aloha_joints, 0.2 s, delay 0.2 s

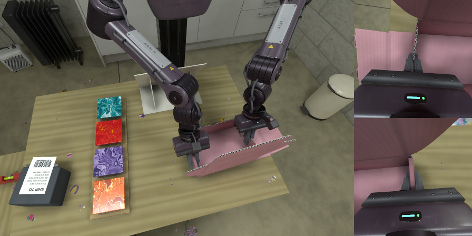R joints 93 13 -117 59 -45 -8 -43, 727 -99 30, 53 3 -85, 5 -100 0, 10. L joints 96 17 -119 65 -53 -3 -36, 681 127 24, 39 1 -92, 3 -100 0, 2. Torso joints 690. Base. Camera 889 -203 668, -49 12 -86, 22 97 1
[1.670, 0.296, -2.074, 1.139, -0.924, -0.045, -0.637, 0.02, 1.617, 0.232, -2.050, 1.025, -0.792, -0.132, -0.757, 0.09, 0.690, 0.000, 0.000, 0.000]

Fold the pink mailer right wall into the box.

[1.672, 0.297, -2.075, 1.146, -0.924, -0.056, -0.632, 0.00, 1.627, 0.238, -2.051, 1.050, -0.790, -0.159, -0.750, 0.00, 0.689, 0.000, 0.000, 0.000]
